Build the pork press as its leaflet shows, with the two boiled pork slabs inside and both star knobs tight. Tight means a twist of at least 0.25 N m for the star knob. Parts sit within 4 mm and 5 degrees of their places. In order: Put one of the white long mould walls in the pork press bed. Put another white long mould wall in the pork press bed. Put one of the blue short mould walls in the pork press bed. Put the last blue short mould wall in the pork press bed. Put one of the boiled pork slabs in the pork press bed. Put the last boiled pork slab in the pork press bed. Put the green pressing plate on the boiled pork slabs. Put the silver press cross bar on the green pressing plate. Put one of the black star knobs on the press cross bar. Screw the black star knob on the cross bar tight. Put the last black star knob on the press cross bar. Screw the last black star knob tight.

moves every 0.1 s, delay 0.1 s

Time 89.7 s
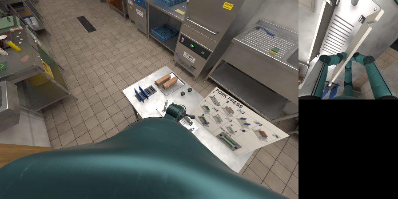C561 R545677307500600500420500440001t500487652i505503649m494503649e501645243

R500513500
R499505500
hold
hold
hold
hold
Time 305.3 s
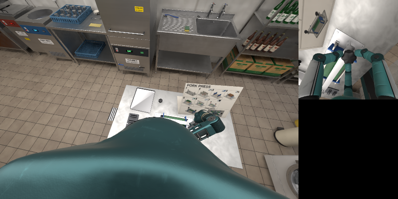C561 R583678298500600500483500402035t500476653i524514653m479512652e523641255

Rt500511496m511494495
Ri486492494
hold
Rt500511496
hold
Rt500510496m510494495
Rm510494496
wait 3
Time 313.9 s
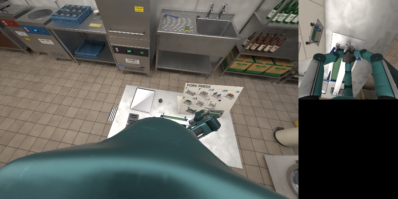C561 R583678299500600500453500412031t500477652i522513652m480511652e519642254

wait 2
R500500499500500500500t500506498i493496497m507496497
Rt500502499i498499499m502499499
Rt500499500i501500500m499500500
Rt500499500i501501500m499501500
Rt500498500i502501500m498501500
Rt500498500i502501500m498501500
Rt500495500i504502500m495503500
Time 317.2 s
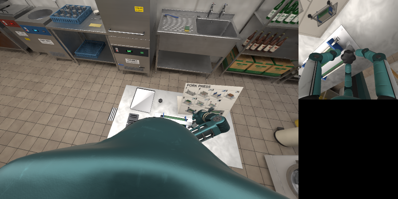C561 R583678298500600500517500402045t500469652i526515652m474515652e528640256

hold
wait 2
Rt500503500i498499500m502499500
Rt500505500i496498500m504498500
Rt500505500
Rt500505500i496498500m504498500
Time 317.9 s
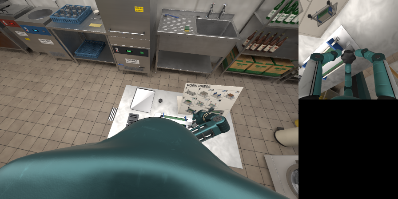C561 R584678298500600500517500401039t500473653i524514652m476514652e528640256

Rt500501500i500500501m501500500
Rt500504498i496498498m504498498
Rt500507497i492495496m508495496
Rt500509496i489493495m511494495
hold
Rt500508497
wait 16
R500499500500503500500
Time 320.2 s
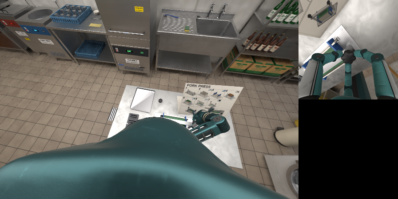C561 R584678298500600500517500401035t500474652i523513652m477513652e528640256

R500499500500514500500
R500500500500525500500
R500500500500532500500
R500499500500533500500
R500499500500533500500
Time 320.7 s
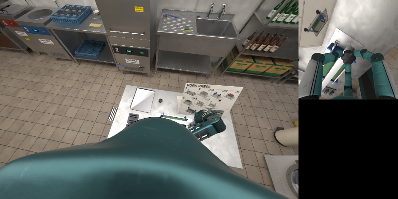C561 R584678299500600500476500403035t500474652i523513652m477513652e523641255

R500500500500530499500
R500500500500519499500
hold
hold
R500500500500500500500
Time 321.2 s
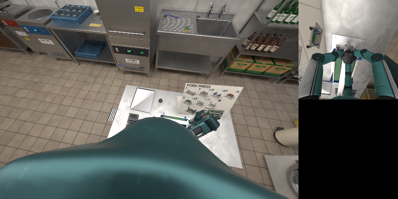C561 R584678299500600500450500414035t500475652i523513652m477513652e520642254

Rt500503499i495497499m505497499
Rt500499500i500500501m500500501
Ri501501500m499501500
Rt500498500i501501500m499501500
Rt500498500i502501499m498501499
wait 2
R500500500t500499500
Rt500499500
Rt500498500i501501501m499501501
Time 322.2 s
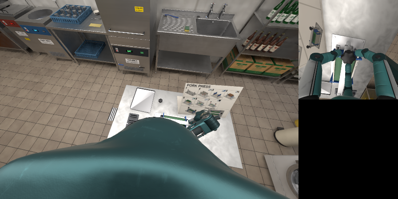C561 R584678299500600500450500414044t500469652i526515652m474515652e519642254

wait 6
R500500500500497500500
R500500500500486500500
R500500499500474500500
R500500499500468500500
R500500500500467500500
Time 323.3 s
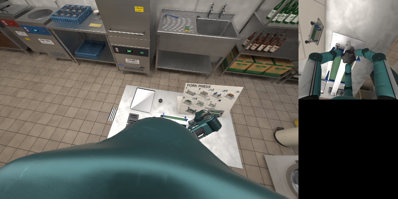C561 R584678298501600500472500404045t500469652i527515653m473515652e523641255

R501500500500467500500
R500500500500470501500
R500500500500482501500
hold
hold
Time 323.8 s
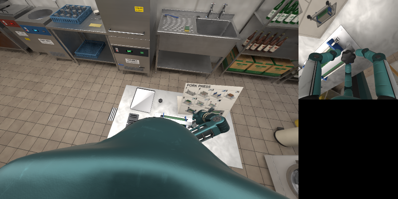C561 R584678298500600500517500401045t500469652i527515653m473515652e528640256

R500499500500500500500
hold
hold
hold
Rt500503500i497498500m503498500
Rt500504500i495497500m504498500
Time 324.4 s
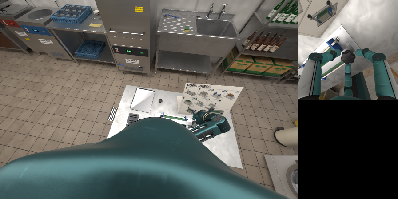C561 R584678298500600500517500401044t500469652i526515653m474515652e529639256

Rt500504500m504497500
Rt500504500i495497500m504497500
Rt500504500i495497500m504497500
Rt500504501i499500500m501500500
Rt500502499i496498498m504498498
Rt500505498i492495496m508495496
Rt500508496i488493494m512493494
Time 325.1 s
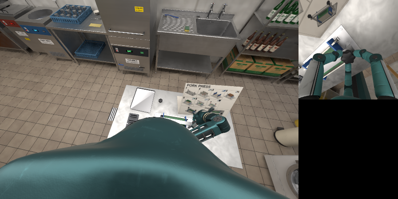C561 R584678298500600500517500401034t500475652i521512653m478513652e529639256

hold
hold
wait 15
R500500500500503500500
R500500500500514500500
R499500500500526500500
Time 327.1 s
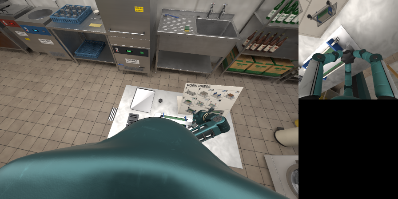C561 R584678298500600500514500401032t500475652i521512652m478512652e527640256

R499500500500532500500
R499500500500533500500
R499500500500533500500
R499500500500530499500
R500500500500518499500
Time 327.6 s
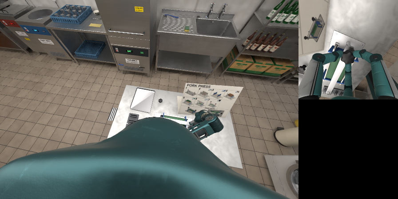C561 R584678298500600500459500409032t500475652i521512652m479512652e520642254

R500500500500507500500
hold
hold
Rt500505498i492496497m508496497
Rt500501499i498499499m502499499
Rt500499500i501500500m499500500
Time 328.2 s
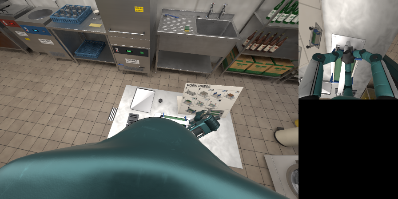C561 R584678298500600500450500414034t500474652i521512652m478513652e519642254

Rt500499500i501501500m499501500
Rt500498500i502501500m498501500
Rt500497500i502501500m498501500
Rt500496500i503502500m497502500
Ri503502500
Ri503502500
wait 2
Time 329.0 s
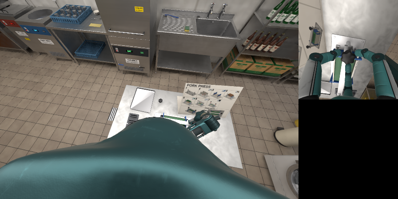C561 R584678298500600500450500414044t500470652i527515652m474515652e519642254

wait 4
Rm499500500
hold
hold
R500500500500497500500
R500500500500486500500
R500500500500475500500
R501500500500471500500
R500500500500481500500
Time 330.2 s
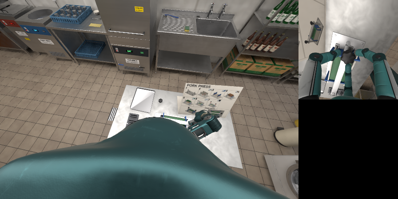C561 R584678298500600500471500404045t500470652i527515652m473515652e523641255

hold
hold
hold
hold
hold
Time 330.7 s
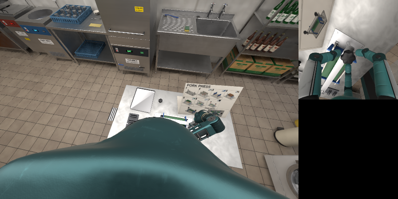C561 R584678298500600500482500402045t500470652i527515652m473516652e523641255

R501500501
hold
hold
hold
Rt500502500i497498500m502499500
Rt500504500i496498500m504498500
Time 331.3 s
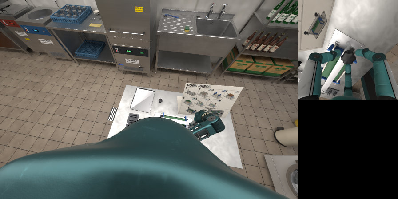C561 R584678299500600500482500402044t500470652i526515652m473515652e524641255

Ri496498500
Rt500504500i496498500m504498500
Rt500501500i499500500m499500500
Rt500502499i496498498m504498498
Rt500505498i492495497m508495497
Rt500507497i490494496m510494496
Rt500505498i493496497m508496497
Ri493496497
Rt500505498i492495497m508495497
Rt500504499i493496498m507496498
hold
Rt500505498i492496497m508496497
Ri493496497m507496497
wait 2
Rt500506498i491495496m509495496
Rt500507498i490494496m510494496
hold
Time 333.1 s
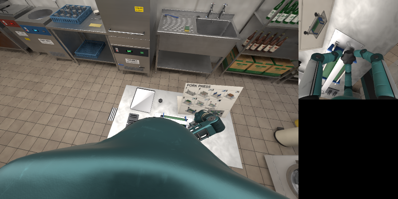C561 R584678299500600500482500402036t500474652i522513652m477514652e523641255

hold
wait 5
R500500500500503500500
R500500500500514500500
R499500499500526500500
R499500500500529500500
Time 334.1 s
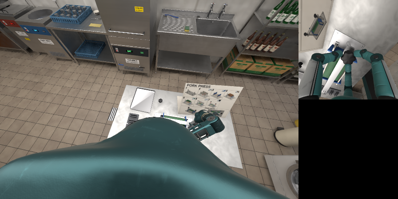C561 R584678299500600500470500405035t500474652i522513652m477514652e521642255

R499500500500519500500t500506498i491495497m509495497
Rt500507497i490494495m510494496
hold
Rt500504498i493496497m507496497
Rt500503499i495497498m505497498
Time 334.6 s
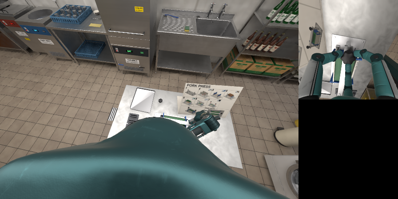C561 R584678298500600500449500414036t500474652i522513652m477514652e519642254

Rt500501500i498499500m502499500
R500500500t500499500i501500500m499500500
Rt500499500m499501500
R500500500t500498500i501501500m498501500
Rt500498500i502501500
hold
hold
Ri502501500
Rt500499500
Rm499501500
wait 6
R500500500500497500500
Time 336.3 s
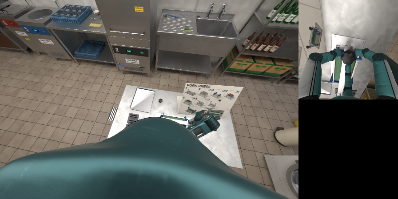C561 R584678298500600500449500414045t500470652i527515652m473515652e519642254

R500500500500486500500
R500500500500475500500
R500500500500469500500
R500500500500467500500
R500500500500467500500
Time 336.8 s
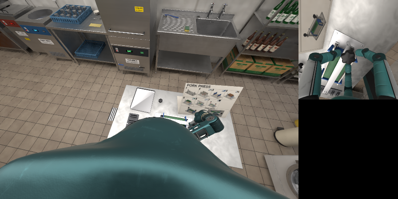C561 R584678299500600500488500401045t500470652i527515652m473515652e524641255

R500500500500470501500
R500499500500481501500
hold
hold
hold
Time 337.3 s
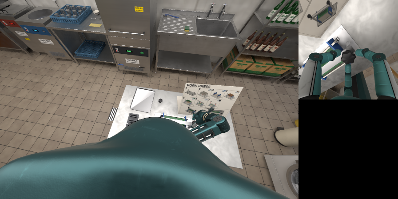C561 R584678298500600500517500401045t500470652i527515652m473515652e529639256

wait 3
Rt500502500i497498500m502499500
Rt500504500i496498500m504498500
R500500500i496498500
Rt500504500i496498500m504498500
Rt500504500i496498500m504498500
Ri496498500m504498500
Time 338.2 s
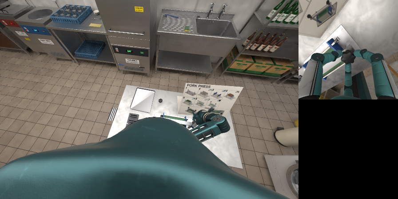C561 R584678298500600500516500401034t500475652i522513653m478513653e529639256

Rt500501500i498499499m501499499
Rt500503498i494497497m505497497
Rt500507497i490494495m510494495
Rt500508497i489494495m511494495
R500500500
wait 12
R500500500500503500500
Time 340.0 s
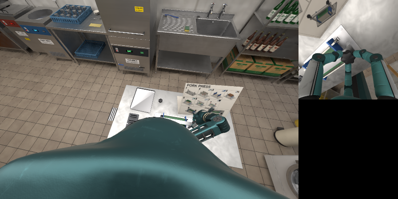C561 R584678298500600500516500401032t500476652i521512652m479512652e529639256

R500500500500514500500
R500500500500525500500
R500500500500532500500
R500500500500533499500
R500500500500533499500
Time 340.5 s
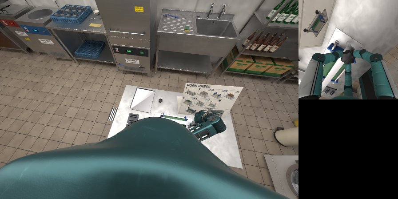C561 R584678298500600500475500403032t500476652i521512652m479512652e523641255

R500500500500530499500
R500500500500519500500
hold
hold
R500500500500500500500
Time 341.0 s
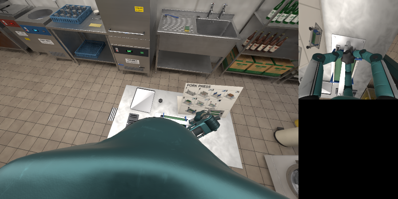C561 R584678298500600501449500414032t500475652i521512652m478512652e519642254

Rt500503499i495497498m505497498
Rt500499500i500500501m500500501
Ri501501500m499501500
Rt500498500i502501500m499501500
Rt500498500i502501499m498501499
Rt500497500i503502500m497502500
Ri502501500
Rt500498500i503502500
Rt500498500
Ri502501500
Rm499501500
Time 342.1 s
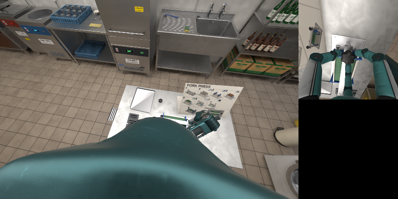C561 R584678298500600500449500414044t500470652i526515652m474515652e519642254

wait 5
R500500500500497500500
R500500500500486500500
R500500500500474500500
R501500500500471500500
R500500500500481500500
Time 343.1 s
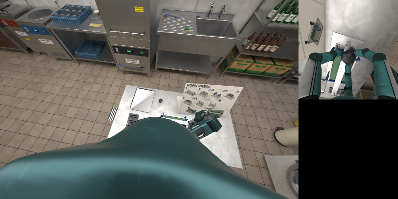C561 R584678298500600500471500404044t500470652i526515652m473515652e523641255

hold
hold
hold
hold
hold
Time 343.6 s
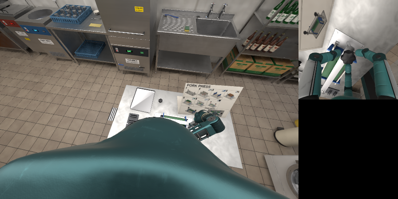C561 R584678298500600500481500402044t500470652i526515652m473515652e523641255

hold
Rt500502500i498499500m502499500
Rt500504500i497498500m503498500
hold
Rt500504501i497498501m503498501
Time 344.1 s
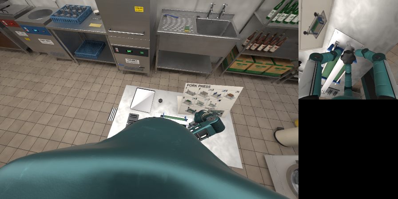C561 R584678298500600500481500402040t500472652i525514652m475514652e523641255

Rt500499500i497498500m503498500
Rt500501500i499500500m501500500
Rt500504498i495497498m504497498
Rt500508497i491495496m509495496
Rt500509496i489494495m511494495
Rt500509497
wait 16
R500499500500503500500
R500500500500514500500
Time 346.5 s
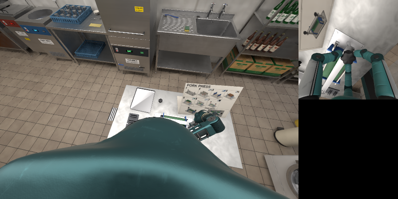C561 R584678298500600500480500402036t500474652i523513652m477513652e523641255

R500500500500526500500
R500499500500529500500
R500500500500519500500
hold
hold
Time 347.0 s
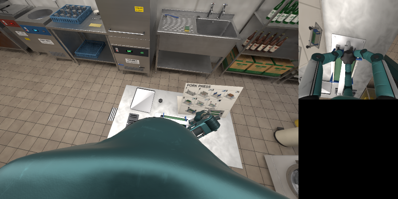C561 R584678298500600501449500414036t500474652i523513652m477513652e520642254

R500500500500500500500t500508497i491495496
Rt500504499i496497499m505497499
Rt500499500i500500501m500500501
Ri501500500m499501500
Rt500498500i501501500
Rt500498500i502501499m498501499
hold
hold
hold
Rt500499500i501501501
Rm499500501
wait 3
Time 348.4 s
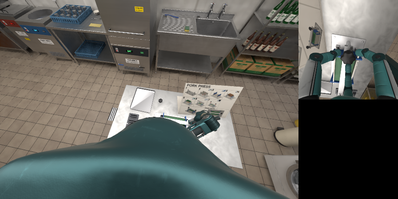C561 R584678298500600501449500414045t500470652i527515653m473515653e519642254

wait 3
R500500500500497500500
R500500500500486500500
R500500500500474500500
R501500500500468500500
R500500500500467500500
R500499500500467500500
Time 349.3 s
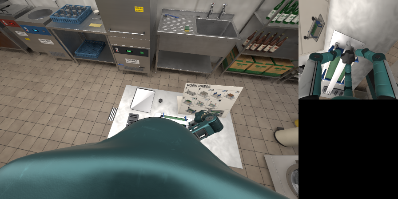C561 R584678298500600500482500402045t500470652i527515653m473515653e524641255

R500500500500470501500
R501500500500481501500
hold
hold
hold
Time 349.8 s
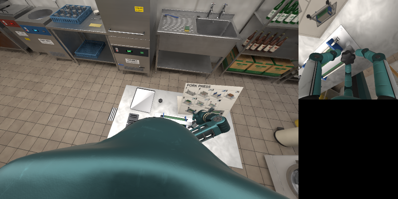C561 R584678298499600500516500401045t500470652i526515653m473515653e529639256

hold
R499500500
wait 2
Ri499499500m501499500
Rt500505500i495497500m505497500
hold
Ri495497500m505497500
Rt500505500i495497500m505497500
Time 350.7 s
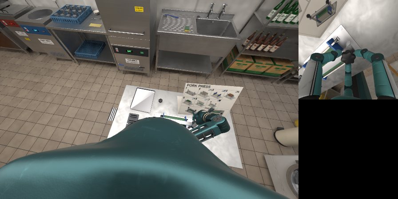C561 R584678298499600500516500401036t500474652i523513653m477513653e529639256

Rt500501500i499500500m502499500
Rt500503499i495497498m505497498
Rt500506497i491495495m509495495
Rt500509496i488493494m512493494
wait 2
R500499500
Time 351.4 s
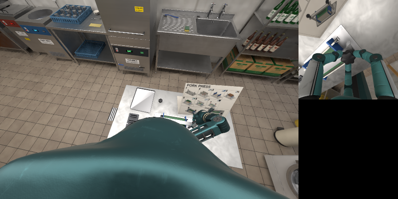C561 R584679298499600500516500401032t500475652i521512652m479512652e529639256

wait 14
R500499500500503500500
R500499500500514500500
R500499500500526500500
R500499500500532499500
R500499500500533499500
R500499500500533499500
